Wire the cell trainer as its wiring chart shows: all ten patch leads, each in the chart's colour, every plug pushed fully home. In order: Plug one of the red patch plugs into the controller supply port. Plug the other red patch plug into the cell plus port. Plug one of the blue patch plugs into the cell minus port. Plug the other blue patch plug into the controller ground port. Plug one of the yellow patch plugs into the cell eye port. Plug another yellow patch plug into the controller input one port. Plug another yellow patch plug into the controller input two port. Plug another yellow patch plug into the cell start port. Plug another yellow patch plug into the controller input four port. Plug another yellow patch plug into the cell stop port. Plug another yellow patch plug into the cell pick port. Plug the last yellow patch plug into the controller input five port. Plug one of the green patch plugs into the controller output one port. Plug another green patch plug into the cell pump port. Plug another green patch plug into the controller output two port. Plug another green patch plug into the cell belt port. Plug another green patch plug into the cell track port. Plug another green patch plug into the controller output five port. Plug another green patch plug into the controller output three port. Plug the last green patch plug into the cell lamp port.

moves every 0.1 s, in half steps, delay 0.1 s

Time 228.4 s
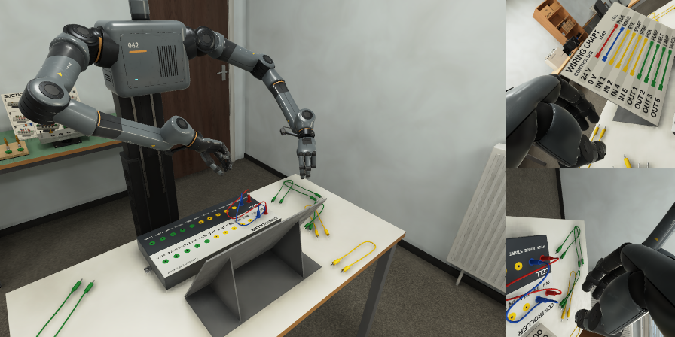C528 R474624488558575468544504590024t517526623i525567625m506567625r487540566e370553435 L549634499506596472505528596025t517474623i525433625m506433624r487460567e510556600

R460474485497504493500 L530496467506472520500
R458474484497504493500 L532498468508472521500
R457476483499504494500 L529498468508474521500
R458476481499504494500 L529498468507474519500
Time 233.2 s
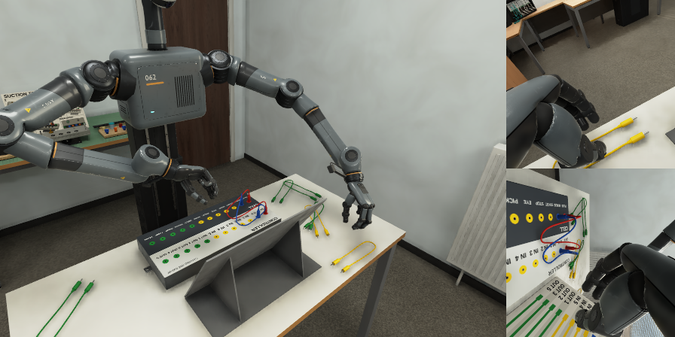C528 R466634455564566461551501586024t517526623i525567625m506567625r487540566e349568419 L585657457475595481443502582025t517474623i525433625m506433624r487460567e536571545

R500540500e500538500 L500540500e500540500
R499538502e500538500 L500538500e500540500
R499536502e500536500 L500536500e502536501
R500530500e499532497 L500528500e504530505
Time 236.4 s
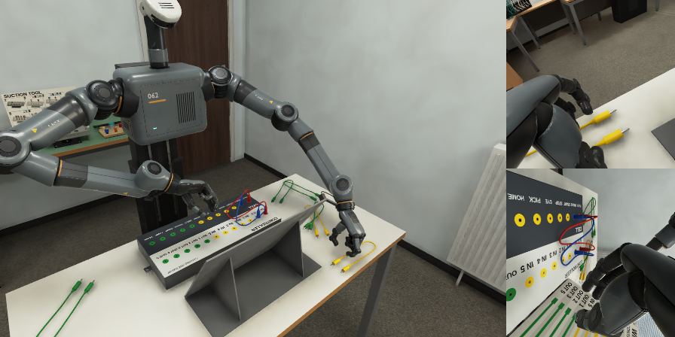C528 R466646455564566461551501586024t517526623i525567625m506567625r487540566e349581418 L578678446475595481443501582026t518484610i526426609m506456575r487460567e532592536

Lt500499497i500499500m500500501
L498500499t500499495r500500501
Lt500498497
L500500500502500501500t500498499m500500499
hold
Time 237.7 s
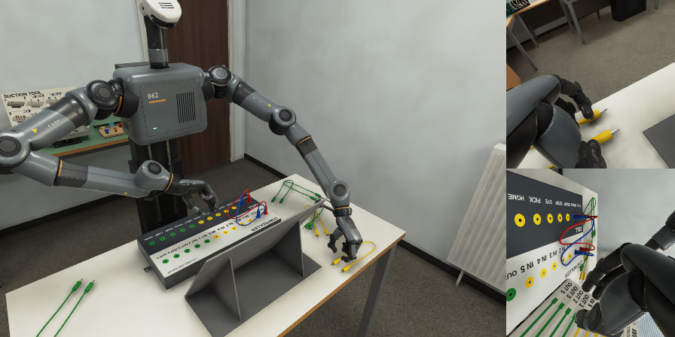C528 R466646455564566461551501586024t517526623i525567625m506567625r487540566e349581418 L575683443474595481443501582015t518477608i526434609m506456575r487460567e529596532

L498524499t500498500
L500522500500500500500t500499499i500503499r500500499
L500518500t500499500i500500501
L500514500i500499500
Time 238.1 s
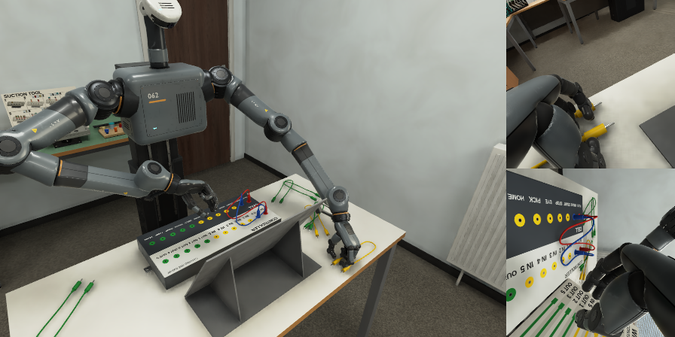C528 R466646455564566461551501586024t517526623i525567625m506567625r487540566e349581418 L574688443474595481443501582012t518474607i526435608m506456575r487460567e524601529

L498516503i500497501
L499516502
R506502499 L499516502i500497502
hold
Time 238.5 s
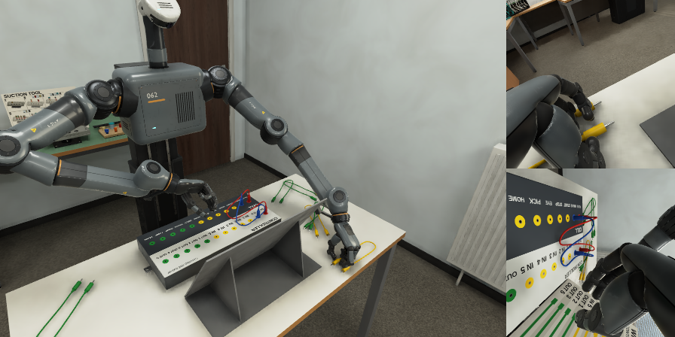C528 R465645455564566461551501586024t517526623i525567625m506567625r487540566e349581419 L575688443475595479443503582011t518473608i526436608m506456575r487460566e522603526

L498516503i500498502
Li500498502
Li500498502
hold
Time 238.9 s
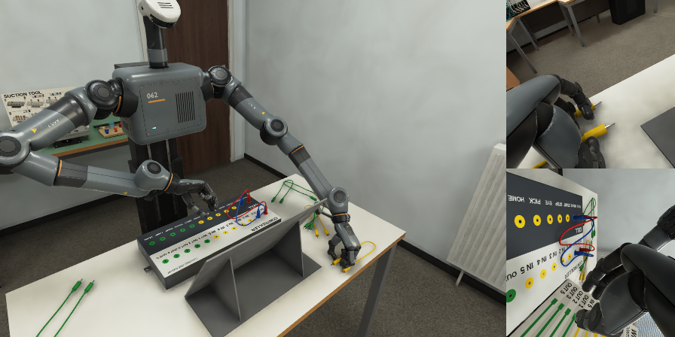C528 R465646455564566461551501586024t517526623i525567625m506567625r487540566e349581418 L575688442475595479443504582011t518473608i526434608m506456575r487460566e522604526

L497514505
L494510506i500499502
hold
L495510504t500497500i500502501
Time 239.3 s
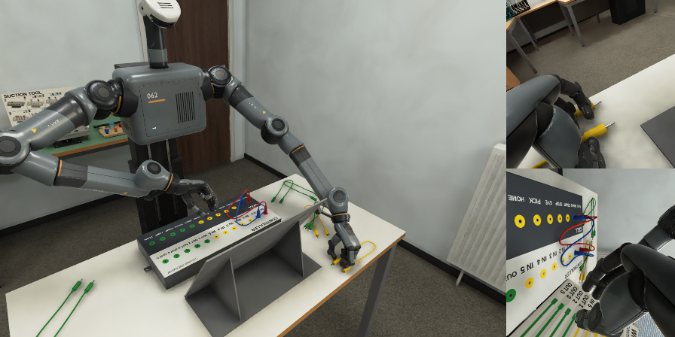C528 R465646455564566461551501586024t517526623i525567625m506567625r487540566e349581418 L575688443475595479443503582012t518473608i526433609m506456575r487460566e523603528

Lt499495500i499506499
hold
Li500506499
L499506502t500499500i499505500
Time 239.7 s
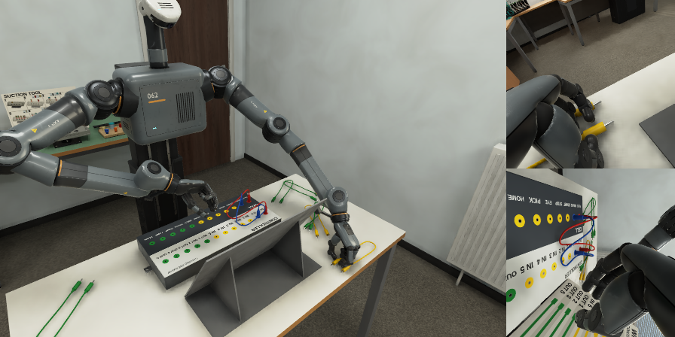C528 R465646455564566461551501586024t517526623i525567625m506567625r487540566e349581418 L574689443475595480443503582005t517469608i525439609m506456575r487460566e524602529

Li499504500
Lt500499500i499505500
Lt500501499i500501499
Lt501498499i500502498m500500498r500500498
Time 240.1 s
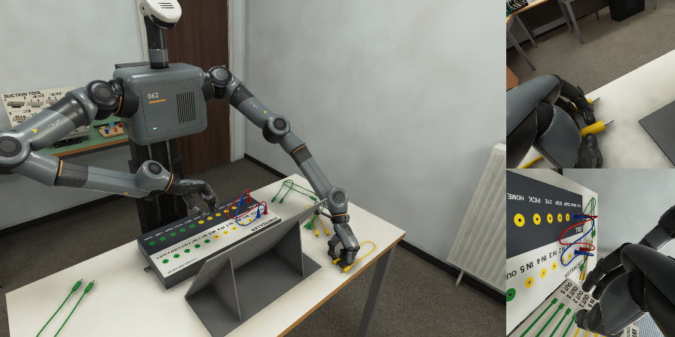C528 R466646455564566461551501586024t517526623i525567625m506567625r487540566e349581418 L574689443474595481443501582002t517468608i525443609m506456575r487460566e524602528

Lm500500497r500500497
Lt501496499i500503499m500500497r500500497
Lm500500497r500500497
Lt500498500i500502500m500500497r500500497
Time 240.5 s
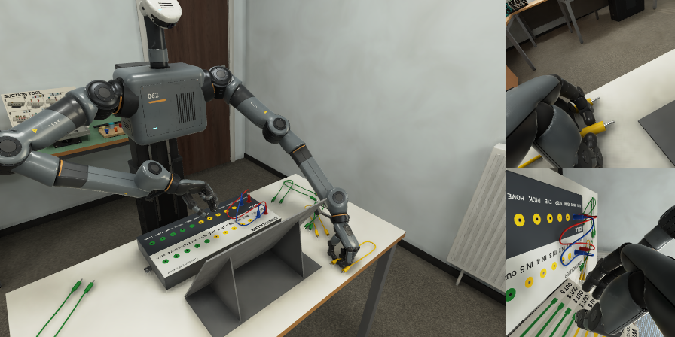C528 R466646455564566461551501586024t517526623i525567625m506567625r487540566e349581418 L574689443474595481443501582001t518468607i525444608m506456572r487460564e523602528

Lm500500497r500499498
hold
hold
L500496500
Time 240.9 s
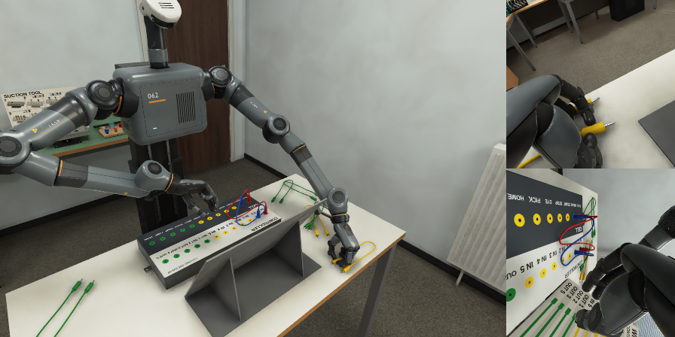C528 R466646455564566461551501586024t517526623i525567625m506567625r487540566e349581418 L574689443474595481443501582001t517468607i525444609m506456568r487459561e524602528

L502492501
L502488501
L502486501t500498499i500502499
L503484502
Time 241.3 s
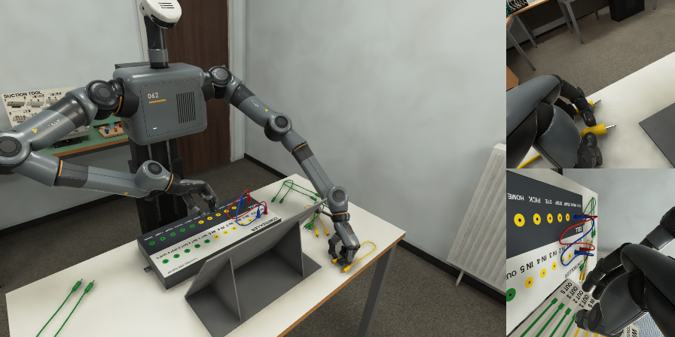C528 R466646455564566461551501586024t517526623i525567625m506567625r487540566e349581418 L575687443475595481443501582000t517467607i525445609m506456568r487459561e525601530

L502484504
L505482503
L505480503m500500501
L507476504
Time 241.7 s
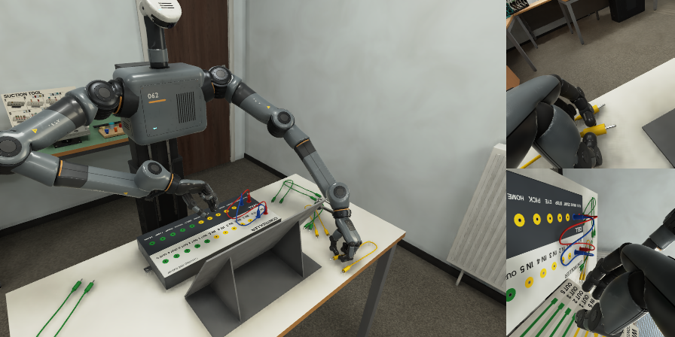C528 R466646455564566461551501586024t517526623i525567625m506567625r487540566e349581418 L575684444475595481443501582000t517467607i525445609m506456568r487459561e528597532

L507474504
L505484503
L502494501
hold
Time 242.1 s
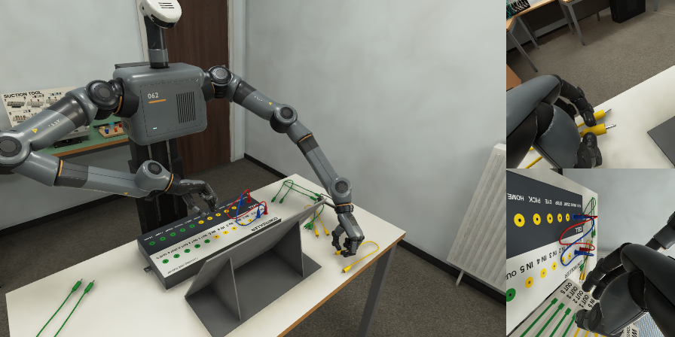C528 R466646455564566461551501586024t517526623i525567625m506567625r487540566e349581418 L577680445475595481443501582000t517467607i525445609m506456569r487459561e531594535

hold
L502490504500502500500
L504480505498506499500
L506470506498510496500
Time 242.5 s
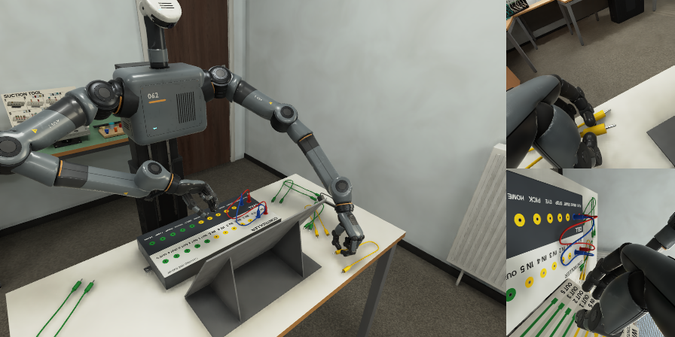C528 R466646455564566461551501586024t517526623i525567625m506567625r487540566e349581418 L577678445474595481444502583000t517467607i525445609m506456569r487459561e531593535

L506466509498510496500
L507466507498510499500
L507466507498512499500
L509464505498512496500
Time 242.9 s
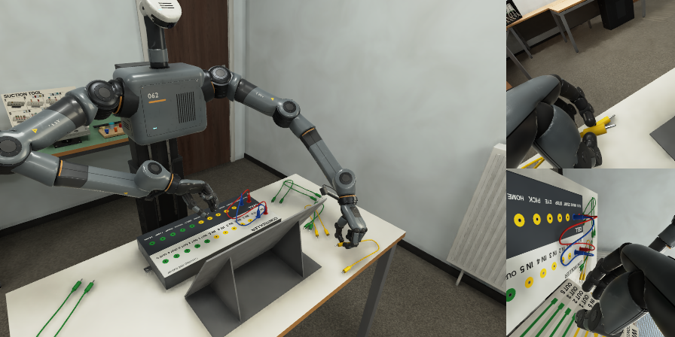C528 R466646455564566461551501586024t517526623i525567625m506567625r487540566e349581418 L578671447475595481451504587000t517467607i525445609m506456569r487459561e533589538

L507464504498510496500
L509464508498510496500
L508466510498512496500
L509466508499512497500
